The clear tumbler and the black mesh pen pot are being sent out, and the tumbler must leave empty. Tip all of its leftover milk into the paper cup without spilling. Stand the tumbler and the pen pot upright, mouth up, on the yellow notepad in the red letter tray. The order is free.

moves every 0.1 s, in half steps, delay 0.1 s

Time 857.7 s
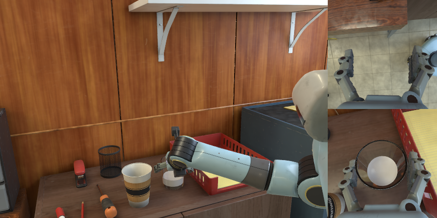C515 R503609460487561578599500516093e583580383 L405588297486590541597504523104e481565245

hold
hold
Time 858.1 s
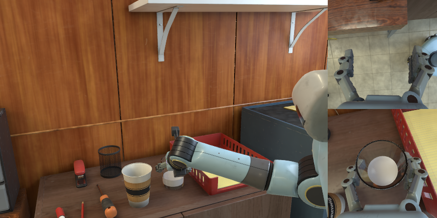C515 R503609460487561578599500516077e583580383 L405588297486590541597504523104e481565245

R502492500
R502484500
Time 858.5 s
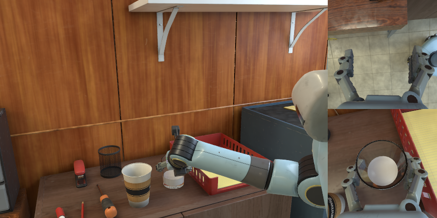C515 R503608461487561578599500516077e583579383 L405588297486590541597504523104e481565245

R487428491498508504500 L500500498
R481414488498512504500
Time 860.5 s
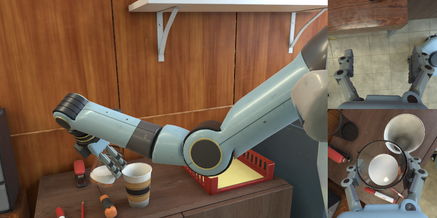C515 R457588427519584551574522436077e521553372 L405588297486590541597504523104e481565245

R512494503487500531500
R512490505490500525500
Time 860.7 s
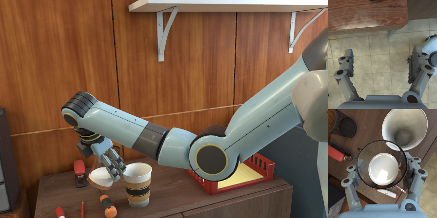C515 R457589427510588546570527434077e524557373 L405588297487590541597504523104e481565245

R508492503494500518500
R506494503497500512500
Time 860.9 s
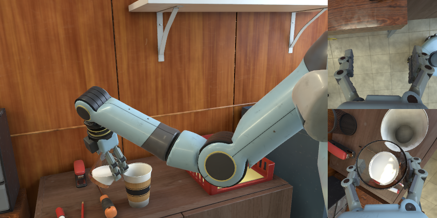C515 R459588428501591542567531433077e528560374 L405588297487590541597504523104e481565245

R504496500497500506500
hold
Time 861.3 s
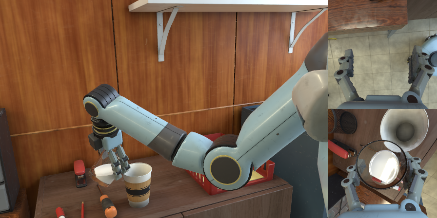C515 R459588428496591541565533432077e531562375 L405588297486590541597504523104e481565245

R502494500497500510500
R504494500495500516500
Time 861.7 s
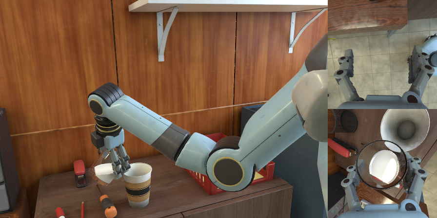C515 R459587428490592539563536431077e533564376 L405588297486590541597504523104e481565245

R506492501492500523500
R506492501492500523500
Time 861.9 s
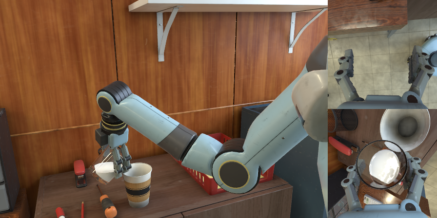C515 R460587428483592536560539430077e537566378 L405588297487590541597504523104e481565245

R508492501492500521500
R506492501492500519500
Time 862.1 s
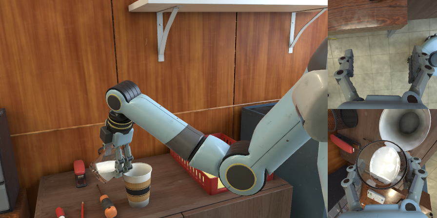C515 R460586428475591533557542429077e541568379 L405588297487590541597504523104e481565245

R506492501492500517500
R506492501492500517500
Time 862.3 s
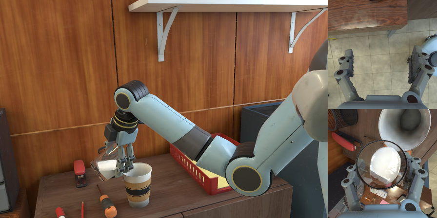C515 R461585428468590530553544428077e544570381 L405588297487590541597504523104e481565245

R506492501492500519500
R506494503494500520500
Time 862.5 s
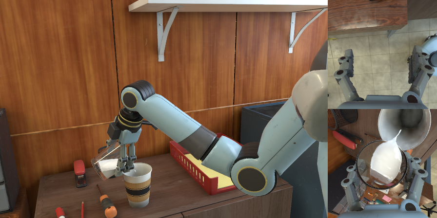C515 R462585429462588528551545426077e548571383 L405588297487590541597504523104e481565245

R506492503494500518500
R506494501492500517500
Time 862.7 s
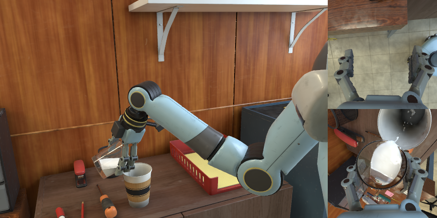C515 R462584429456586526547547425077e552572385 L405588297487590541597504523104e481565245

R506494501492500519500
R506494501494500520500
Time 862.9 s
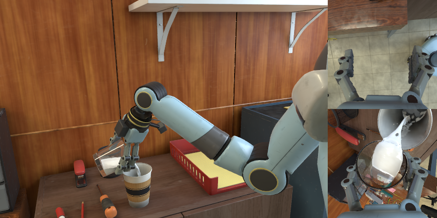C515 R462584429451584523544547424077e556573387 L405588297487590541597504523104e481565245

R506492503494500518500
R506492503492500517500
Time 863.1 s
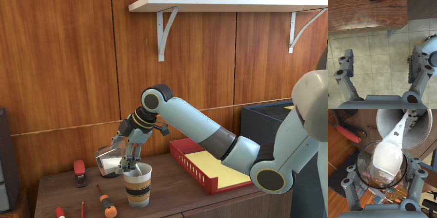C515 R463584429446581522541548423077e560574389 L405588297487590541597504523104e481565245

R508494501492500519500
R508492501492500521500
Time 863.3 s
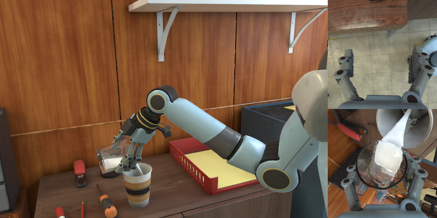C515 R463583430440577519537549421077e565574392 L405588297487590541597504523104e481565245

R510492503492500523500
R510492503492500525500
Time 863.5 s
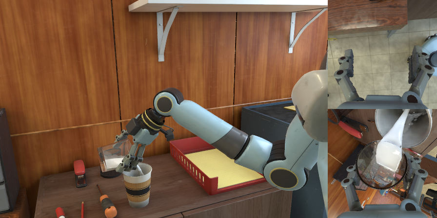C515 R464583430435574518534549420077e570574394 L405588297487590541597504523104e481565245

R512490503489500529500
R514488505489500531500
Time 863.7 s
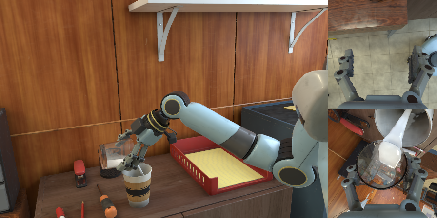C515 R465582430427567515529550418077e576574396 L405588297487590541597504523104e481565245

R514488505489498533500
R514490503487500533500
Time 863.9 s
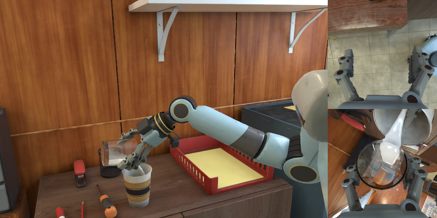C515 R466581431420559512523549416077e584573399 L405588297487590541597504523104e481565245

R516490503487500533500
R516490503489500535500
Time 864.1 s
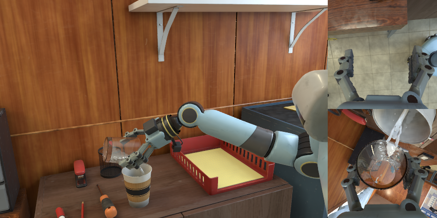C515 R468580431413549510517547414077e591572401 L405588297487590541597504523104e481565245

R516490505489500535500
R516490505487500533500
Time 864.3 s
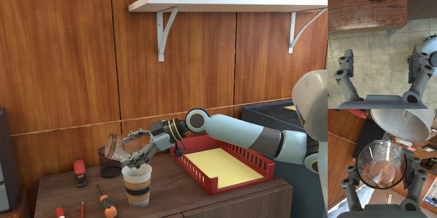C515 R469579431408537507511545411077e597570402 L405588297487590541597504523104e481565245

R514492505489500531500
R510494505492500523500
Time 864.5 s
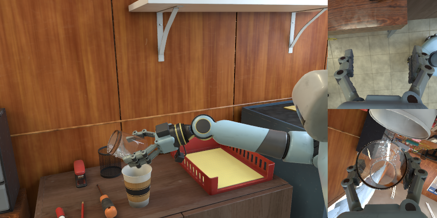C515 R470578432404529506507543410077e601569402 L405588297487590541597504523104e481565245

R508496503495502516500
R504496500
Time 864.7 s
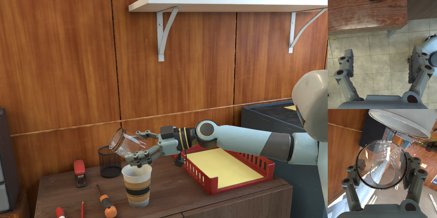C515 R472578433402517505502539408077e603569402 L405588297486590541597504523104e481565245

hold
hold
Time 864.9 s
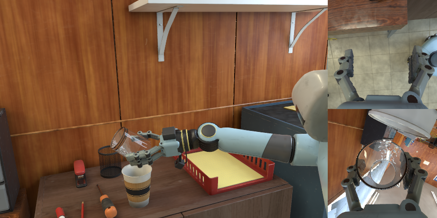C515 R472577433401514506500538408077e604569401 L405588297486590541597504523104e481565245

hold
hold
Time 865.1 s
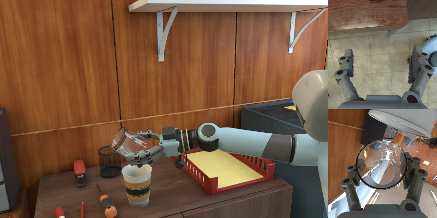C515 R472577433401514506500538408077e604569401 L405588297486590541597504523104e481565245

hold
hold
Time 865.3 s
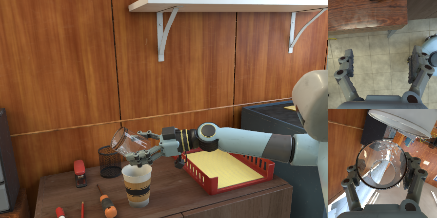C515 R472577433401514506500538408077e603569401 L405588297486590541597504523104e481565245

hold
hold
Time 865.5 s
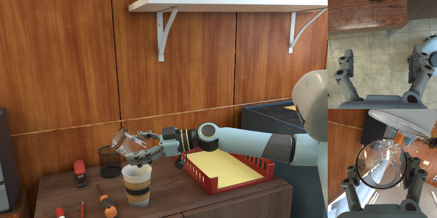C515 R472577433401514505500538408077e603569401 L405588297486590541597504523104e481565245

hold
hold
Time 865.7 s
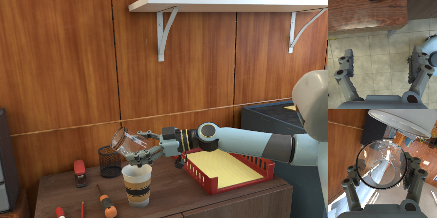C515 R472577433401514505500538408077e603569401 L405588297486590541597504523104e481565245

R498498496503500494500
R494498495505500486500
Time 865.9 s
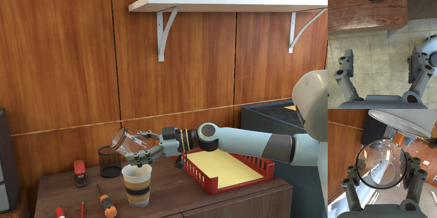C515 R472577433401514505500538408077e603569401 L405588297486590541597504523104e481565245

R490500495508498477500
R487504493511498469500
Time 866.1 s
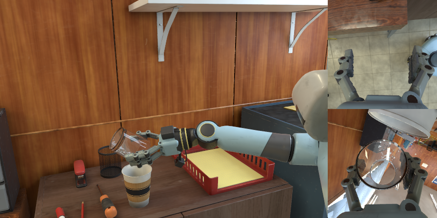C515 R472577432402519506502540408077e603569401 L405588297486590541597504523104e481565245

R483506492516500459500
R481506492518500451500
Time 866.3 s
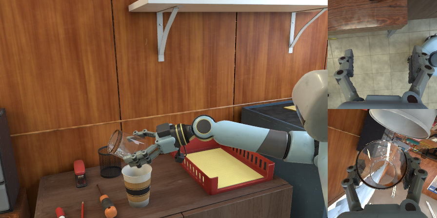C515 R470578432405530506508543410077e600569402 L405588297486590541597504523104e481565245

R478504494519500449500
R478504494519502449500
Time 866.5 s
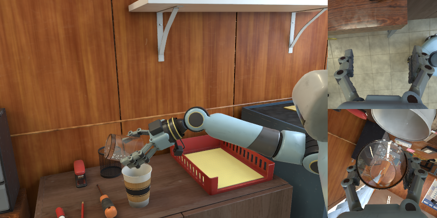C515 R469579431410542508514547413077e592571401 L405588297486590541597504523104e481565245

R479504492521500448500
R479504490521500448500
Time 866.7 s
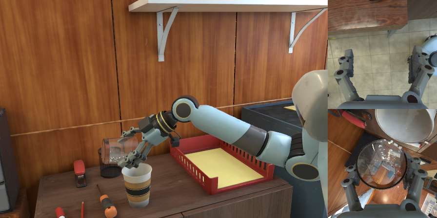C515 R466580431423562513525549417077e580573398 L405588297486590541597504523104e481565245

R479504490519500447500
R479504488519500449500
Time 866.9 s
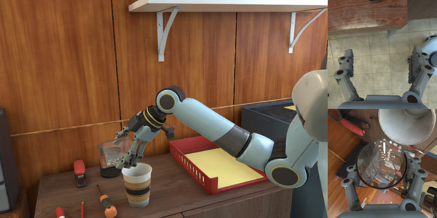C515 R464581430437575519535550421077e566574393 L405588297486590541597504523104e481565245

R479504488519498449500
R481504490519498447500
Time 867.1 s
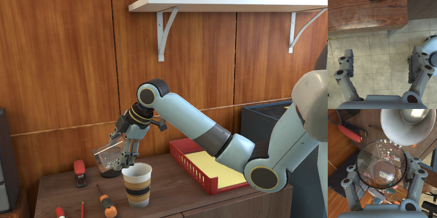C515 R461581429452584525545547424077e553572387 L405588297486590541597504523104e481565245

R485492493520496452500
R492478499520492458500
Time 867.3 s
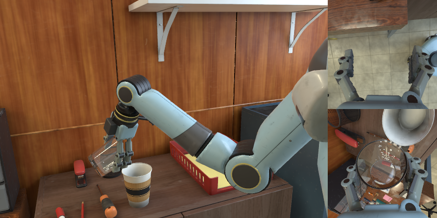C515 R459582428470590531554543427077e541568381 L405588297486590541597504523104e481565245

R509468513519486466500
R526464526518482474500
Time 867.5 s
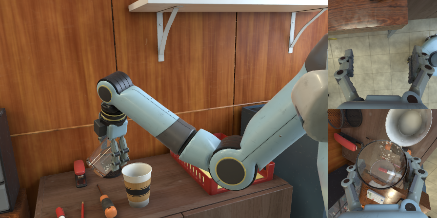C515 R458580428484592537562538432077e533563378 L405588297486590541597504523104e481565245

R544466546518480480500
R559472560517478485500
